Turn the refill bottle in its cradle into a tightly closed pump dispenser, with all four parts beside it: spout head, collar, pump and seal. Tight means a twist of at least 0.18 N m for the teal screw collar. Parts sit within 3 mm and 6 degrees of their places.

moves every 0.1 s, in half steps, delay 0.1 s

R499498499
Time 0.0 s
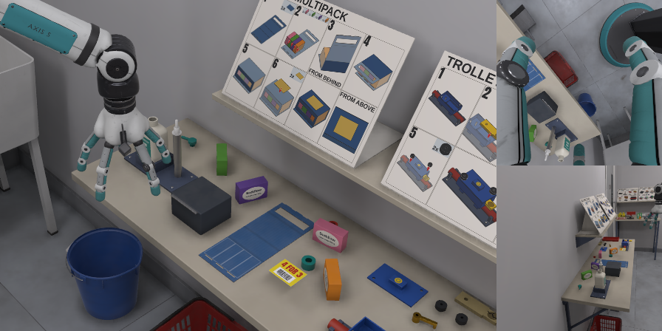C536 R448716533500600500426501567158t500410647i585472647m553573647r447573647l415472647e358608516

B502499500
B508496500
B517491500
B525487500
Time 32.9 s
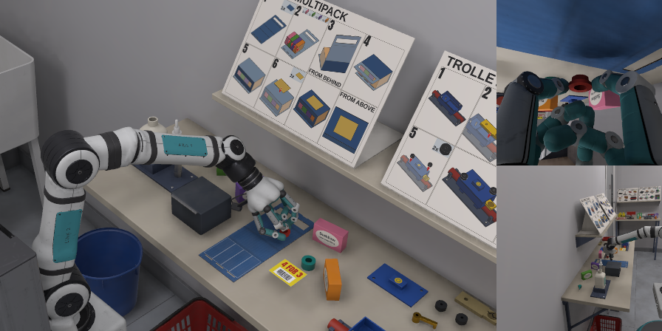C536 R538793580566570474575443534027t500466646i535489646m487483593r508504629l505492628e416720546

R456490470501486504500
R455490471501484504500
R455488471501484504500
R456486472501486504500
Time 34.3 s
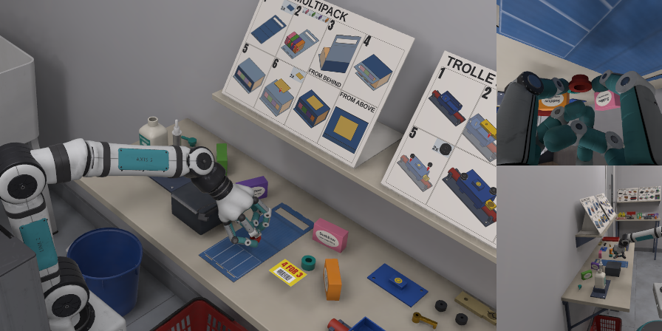C536 R521789571566575489569446548027t500466646i535489646m487483593r508504629l505492628e392719532

R500478500e500482500
R501466499e500466500
R501458499e500458500
R499452499e499460499
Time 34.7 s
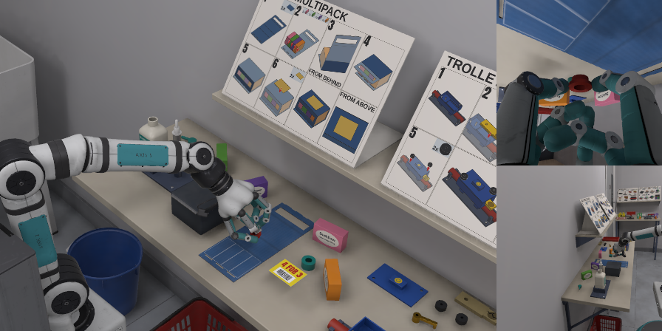C536 R521785571566574489569446548027t500466646i535489646m487483593r508504629l505492628e392715532

R499448499e499460499
R501454499e500460500
R501460499e500460500
R500462500e500460500
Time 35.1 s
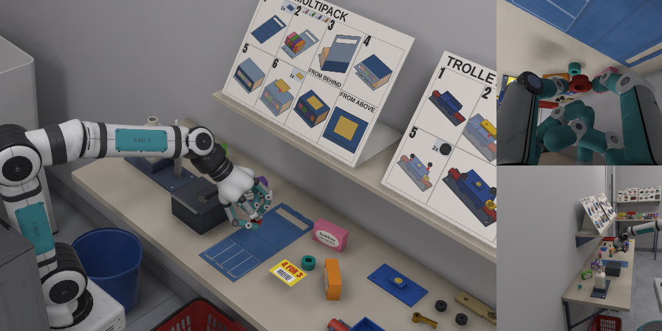C536 R521774571566574489569446548027t500466646i535489646m487483593r508504629l505492628e392706532

R499460499e500460500
R500458497e500460500
R501460499e500460500
R501460499e500460500
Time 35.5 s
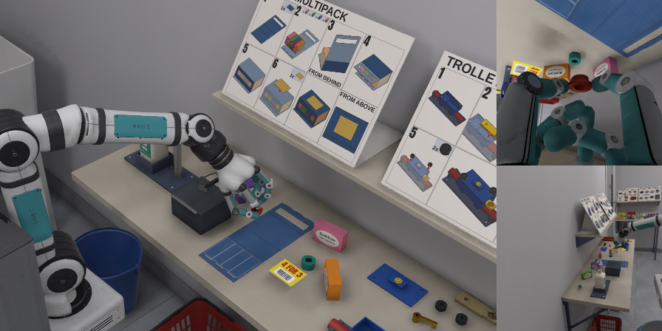C536 R521766570566575489569446548027t500466646i535489646m487483593r508504629l505492628e392697532

R500462500e500460500
R499460499e500460500
R500460497e500460500
R501460499e500460500
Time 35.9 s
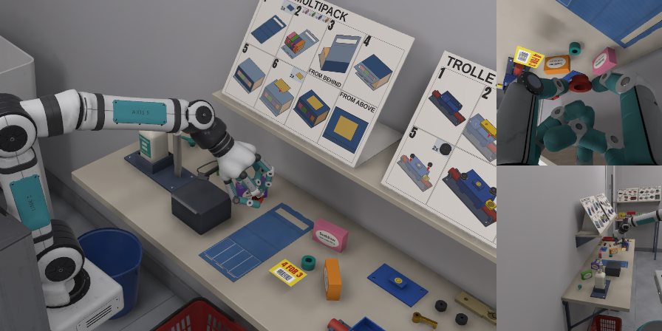C536 R521757571566575489569446548027t500466646i535489646m487483593r508504629l505492628e392689532

R500462500e501460501
R500458500e500460500
R500460497e500460500
R500460497e500460500
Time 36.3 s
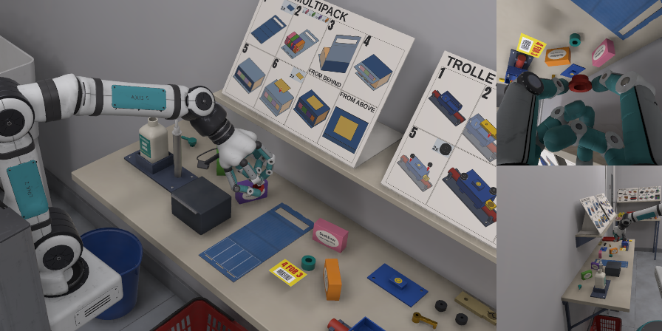C536 R521748571566575489569446548027t500466646i535489646m487483593r508504629l505492628e392680532

R501462499e500460500
R500468500e503460500
R500480500e503468500
hold
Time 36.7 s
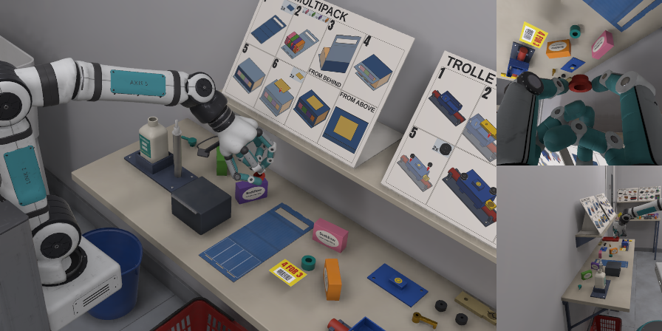C536 R521740571566575489569446548027t500466646i535489646m487483593r508504629l505492628e392671532

hold
R500498497
hold
hold
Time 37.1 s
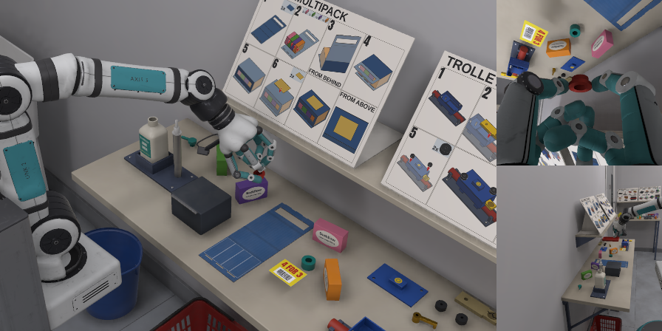C536 R521740571566575489569446548027t500466646i535489646m487483593r508504629l505492628e392669532

R488504511500502500500
R475510526500506500500
R460514542500510503500
R449518551501510504500
